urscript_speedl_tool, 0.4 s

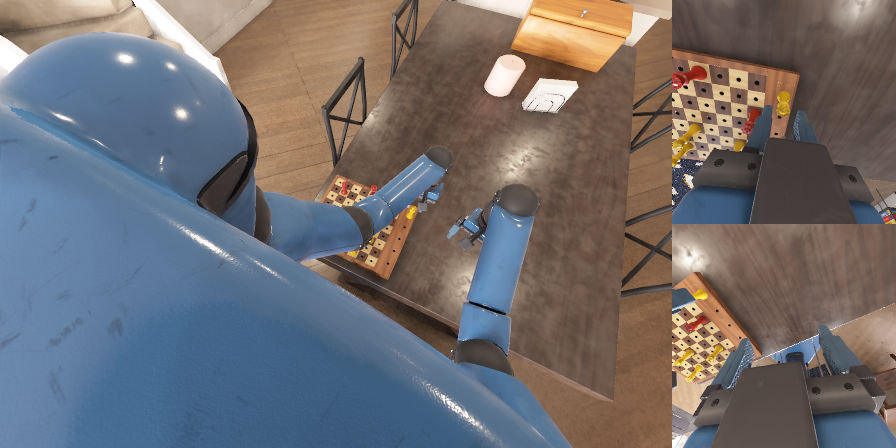R 356 706 290, 0 100 0, 72 0 -69, 94. L 262 806 476, -1 100 0, 89 0 -46, 33. Camera 911, 0 89 45, 100 0 0

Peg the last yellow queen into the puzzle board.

speedl(in_tool([0.000, 0.000, 0.000, 0.00, 0.00, 0.00]), a=5) # right
rq_move(0) # right
speedl(in_tool([0.001, -0.001, 0.066, 0.00, 0.00, 0.00]), a=5) # left
rq_move(165) # left
